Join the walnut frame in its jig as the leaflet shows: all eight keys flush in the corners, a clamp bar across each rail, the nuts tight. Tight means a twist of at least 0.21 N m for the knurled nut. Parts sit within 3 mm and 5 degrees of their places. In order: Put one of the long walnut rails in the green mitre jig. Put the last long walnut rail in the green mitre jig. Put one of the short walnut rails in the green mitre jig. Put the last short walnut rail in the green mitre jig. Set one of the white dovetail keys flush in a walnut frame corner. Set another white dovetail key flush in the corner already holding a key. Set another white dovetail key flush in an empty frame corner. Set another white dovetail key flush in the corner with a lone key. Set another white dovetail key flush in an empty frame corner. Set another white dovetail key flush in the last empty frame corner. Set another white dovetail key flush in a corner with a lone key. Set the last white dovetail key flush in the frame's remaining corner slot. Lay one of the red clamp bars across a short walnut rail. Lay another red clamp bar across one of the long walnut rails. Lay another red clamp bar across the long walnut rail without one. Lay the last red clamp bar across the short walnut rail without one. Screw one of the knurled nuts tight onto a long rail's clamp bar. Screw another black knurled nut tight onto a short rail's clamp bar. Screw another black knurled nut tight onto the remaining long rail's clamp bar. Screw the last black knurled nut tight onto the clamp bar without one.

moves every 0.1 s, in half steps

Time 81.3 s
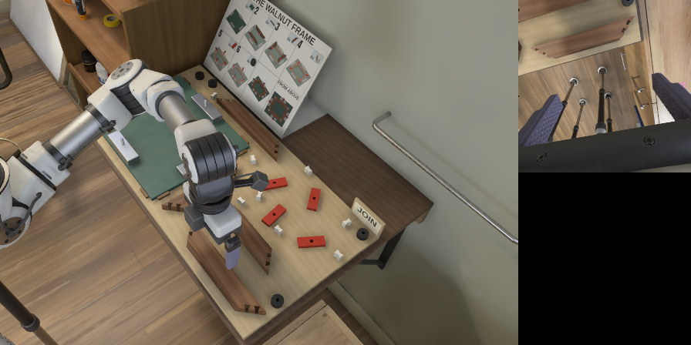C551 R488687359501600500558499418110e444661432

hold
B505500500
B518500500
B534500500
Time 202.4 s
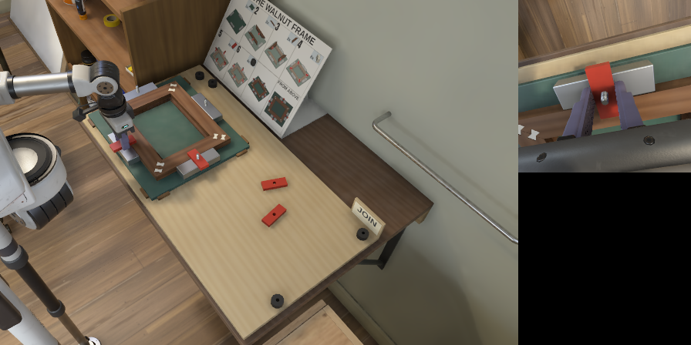C551 R417743467500600501440499580033e331685439

hold
hold
R500496500
R502480501
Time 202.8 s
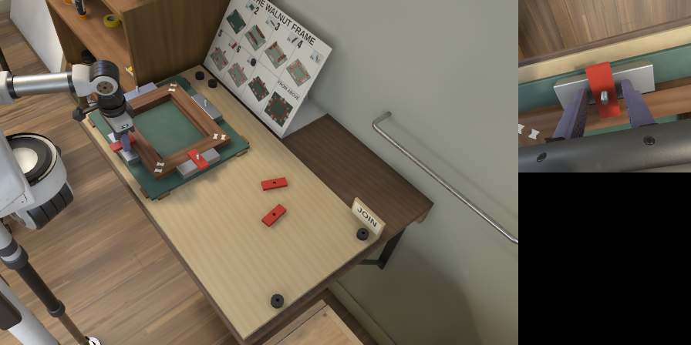C551 R417742467500600501440499580041e331685439

R505460497
R524450489500498500500
R549452477500496500500e534480538
R581470462498496499500e560482562
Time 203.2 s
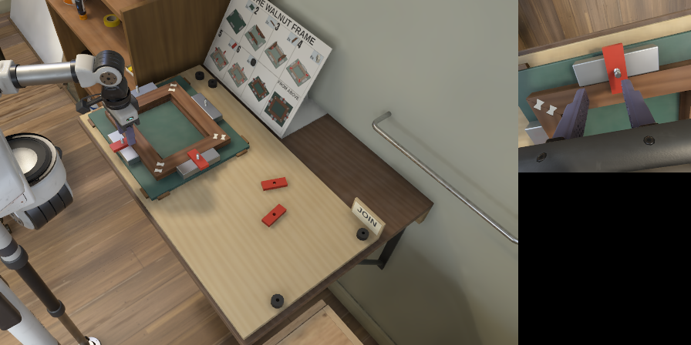C551 R424733463500600502438499578041e334681442

R604490452498496499500e583484578
R615500445500494500500
R615502445500494500500
R615500445500494500500
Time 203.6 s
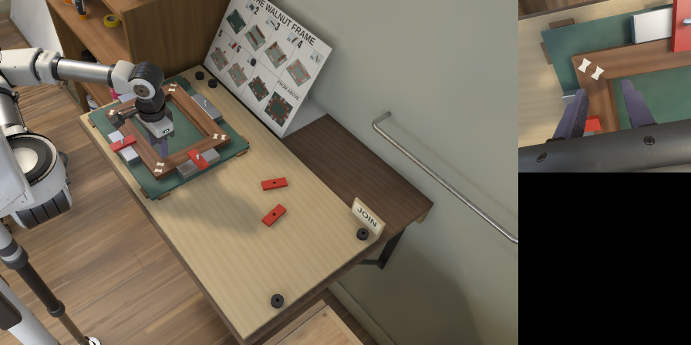C551 R448733452500600501435499576041e354677459

R615500445500494500500
R615500445500494500500
R615500445499494498500
R617500446499494498500e636496527
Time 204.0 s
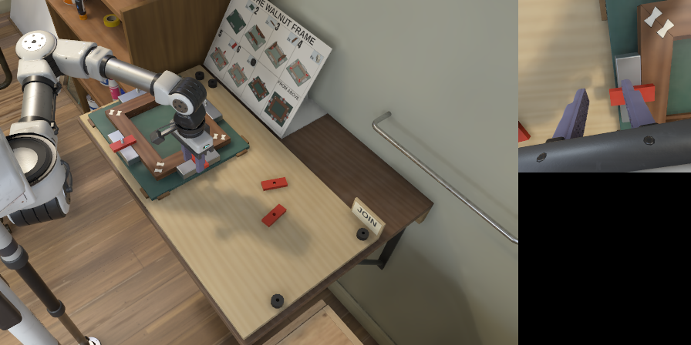C551 R472732440500600500432500573041e383673469

R617500446501494498500e640498516
R617500446500494500500
R615500445500494500500
R614500447501494498500
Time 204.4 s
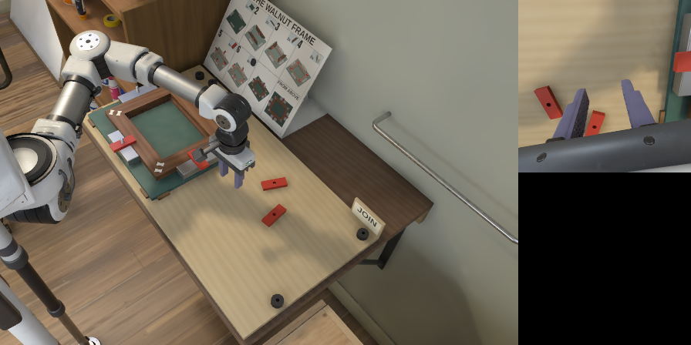C551 R497732428500600500428500570041e413672470

R614502447501494498500
R609508450501494498500
R598518455
R570538469501498498500
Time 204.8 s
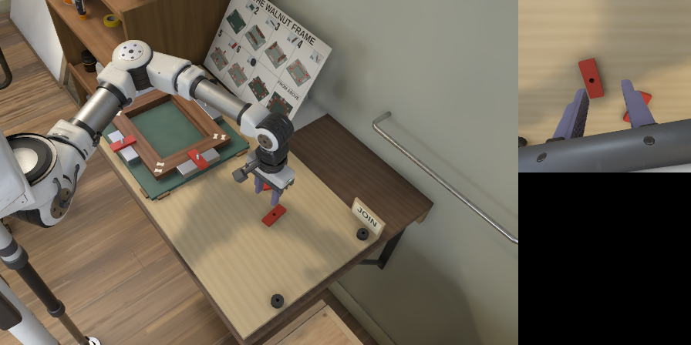C551 R518735417500600500426500567041e437672463

R543552484501498498500
R518548495
R507532498
R502514501
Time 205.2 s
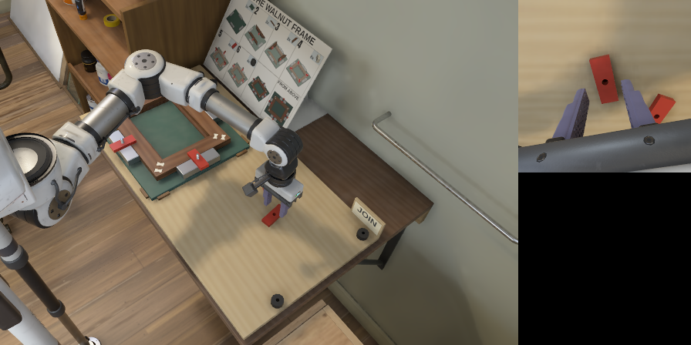C551 R522743415501600501426500567041e443677461

hold
hold
hold
R499516502
R499532502498500499500
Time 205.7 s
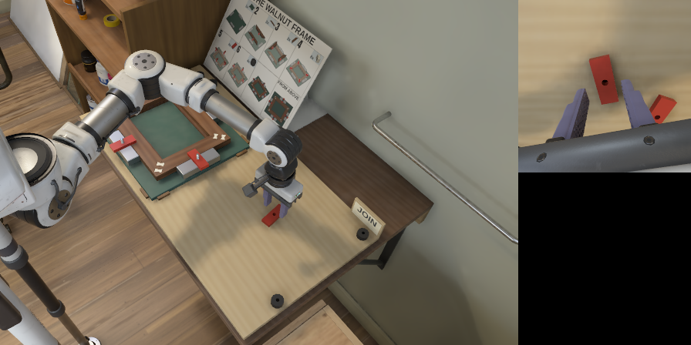C551 R522745416501600501426500567041e443678461

R500534500
R500526500
R498518499
R500514500
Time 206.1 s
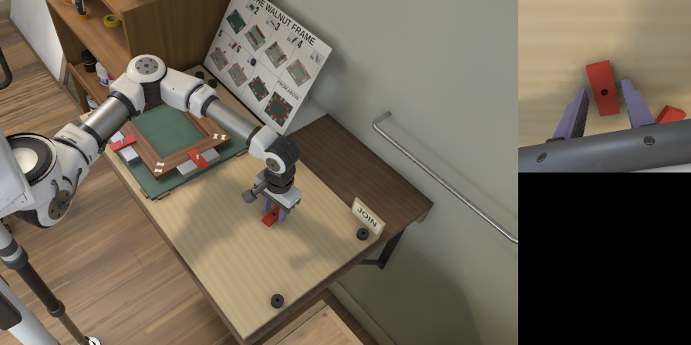C551 R522751416501600500426501567041e443681462

hold
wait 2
R500500500500500500475
hold
hold
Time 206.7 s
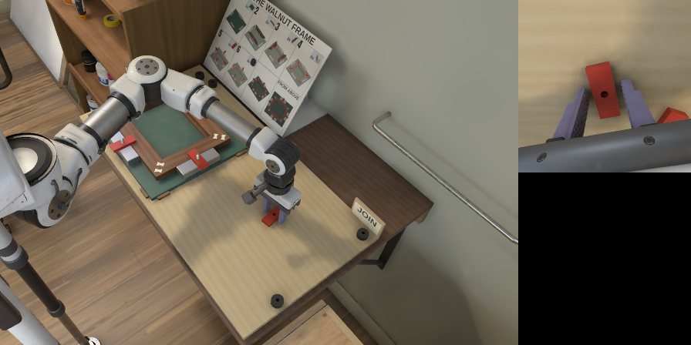C551 R522752416501600500426501567041e443681462

hold
hold
hold
hold
hold
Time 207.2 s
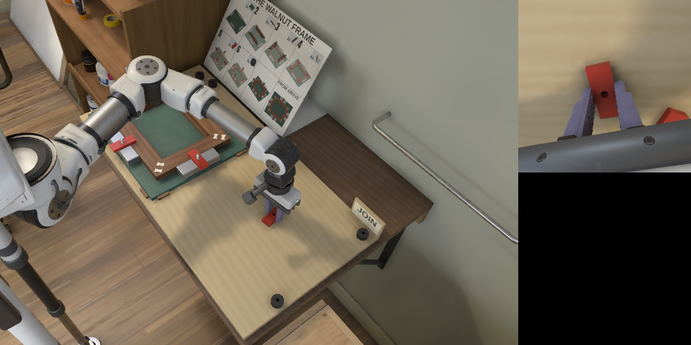C551 R522752416501600500426501567025e443681462

R500486500e500500500
R500466500
R500454500
R500460500
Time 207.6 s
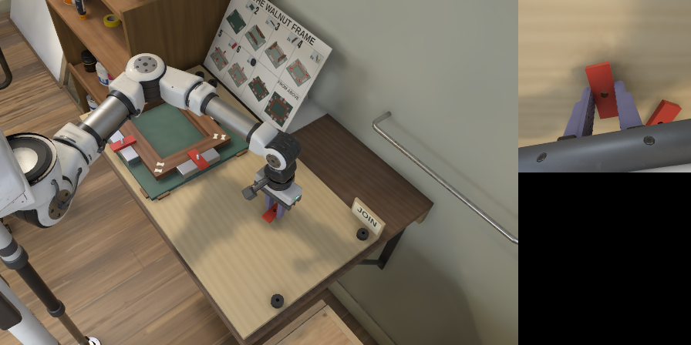C551 R522746416501600500426501567025e443679462

R500474500
R500488500
hold
R500500500
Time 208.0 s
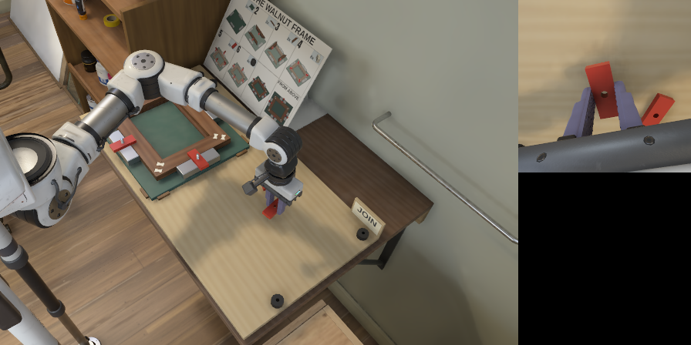C551 R522742416501600500426501567025e443677461

hold
R496490505
R493468510
R481452534500502500500
R462450568500504500500
